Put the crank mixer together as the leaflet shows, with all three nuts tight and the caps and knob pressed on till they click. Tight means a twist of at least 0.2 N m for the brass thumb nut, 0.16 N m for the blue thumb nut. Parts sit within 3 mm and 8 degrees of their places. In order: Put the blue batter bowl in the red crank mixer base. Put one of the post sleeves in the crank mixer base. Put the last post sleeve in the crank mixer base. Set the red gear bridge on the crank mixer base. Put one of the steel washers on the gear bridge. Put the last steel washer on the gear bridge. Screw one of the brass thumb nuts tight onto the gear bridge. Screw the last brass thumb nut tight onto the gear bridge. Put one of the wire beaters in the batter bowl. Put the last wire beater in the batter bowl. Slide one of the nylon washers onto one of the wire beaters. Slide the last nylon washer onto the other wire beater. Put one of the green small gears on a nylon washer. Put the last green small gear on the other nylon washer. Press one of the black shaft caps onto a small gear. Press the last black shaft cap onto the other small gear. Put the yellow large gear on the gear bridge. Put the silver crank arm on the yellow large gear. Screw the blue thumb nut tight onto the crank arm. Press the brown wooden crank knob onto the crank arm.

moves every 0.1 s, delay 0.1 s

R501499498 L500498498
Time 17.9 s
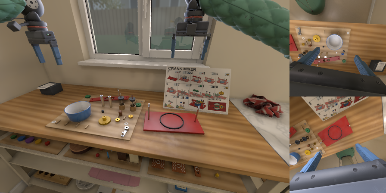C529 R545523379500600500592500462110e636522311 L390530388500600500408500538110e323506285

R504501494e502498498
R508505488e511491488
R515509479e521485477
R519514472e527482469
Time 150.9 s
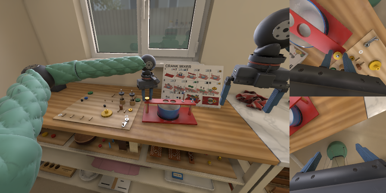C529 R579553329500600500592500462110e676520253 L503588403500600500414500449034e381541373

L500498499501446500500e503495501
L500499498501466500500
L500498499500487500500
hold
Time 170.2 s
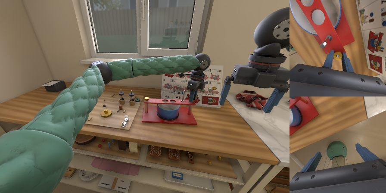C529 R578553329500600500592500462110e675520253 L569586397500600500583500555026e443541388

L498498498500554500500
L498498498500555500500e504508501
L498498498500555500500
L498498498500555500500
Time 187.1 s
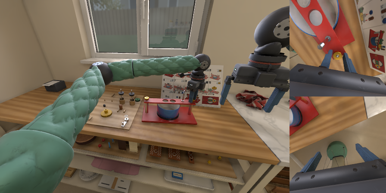C529 R579553329500600500592500462110e675520253 L569587397500600500559500581034e444541388

L498498499500446500500e504498500
L499499499500445499500
L499498500500444499500e503494499
L499499499500445500500
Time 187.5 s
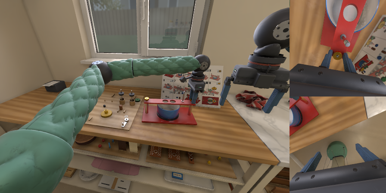C529 R579553329500600500592500462110e675520253 L569588397500600500484500599034e443539388

L499497499500445500500
L499498499500444500500e505499500
L498498500500445500500
L499498500500445500500e504495499
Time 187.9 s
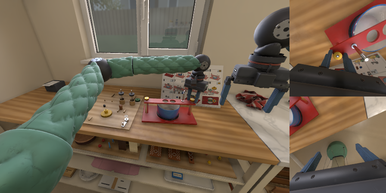C529 R579553329500600500592500462110e675520253 L569587397500600500419500558034e443536387

L499499499500445499500
L499498499500445499500e504495499
L498499499500445500500
L499498500500456500500
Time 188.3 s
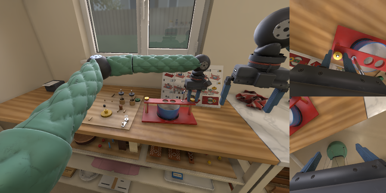C529 R579553329500600500592500462110e675520253 L569587397500600500402500483034e443532387

L499499499500478500500
hold
hold
L499498499500500499500
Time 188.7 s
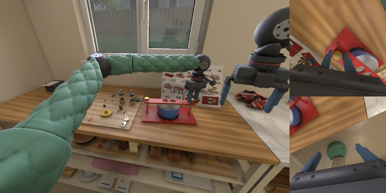C529 R579553329500600500592500462110e675520253 L569587397500600500407500464034e443532387

hold
hold
L498499500500500500481
hold
hold
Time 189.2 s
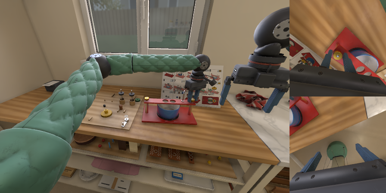C529 R579553329500600500592500462110e675520253 L569588397500600500407500463034e443532387

L499498499
hold
hold
L499498499500512500500
L499498499500533500500e505505501
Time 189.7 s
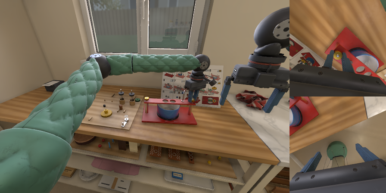C529 R579553329500600500592500462110e675520253 L569588397500600500406500465025e443533387

L499498499500549500500
L499498499500555500500
L498498499500555500500e504511502
L498498499500556500500
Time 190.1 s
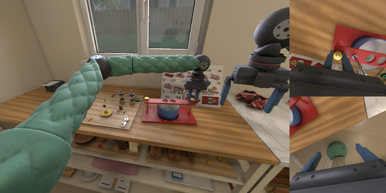C529 R578553329500600500592500462110e675520253 L569588397500600500405500532025e443535387

L498498499500555500500
L498498499500556500500e505512502
L498498499501556500500
L498498499501556500500
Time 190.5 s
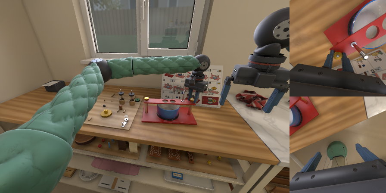C529 R578553329500600500592500462110e675520253 L569588397500600500455500590025e443538388

L497498499500556500500e504509501
L497498500500556501500
L497498500500556501500
L497497500500555500500e504509501
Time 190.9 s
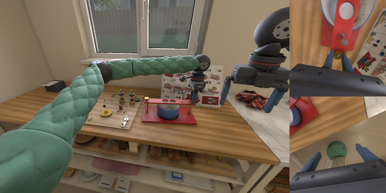C529 R578553329500600500592500462110e675520253 L569587397500600500534500594025e443541388

L497497500500555500500
L497497501501556500500
L498497501501556500500e504507501
L498497501501556500500
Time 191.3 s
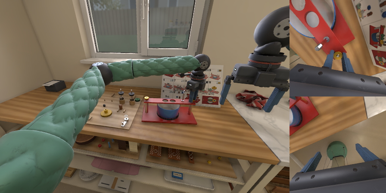C529 R578552329500600500592500462110e675519253 L569587397500600500590500543025e443543388

L498497501501556500500
L498497501501555500500e506508501
L498497501501556500500
L499497501501556500500e504504500
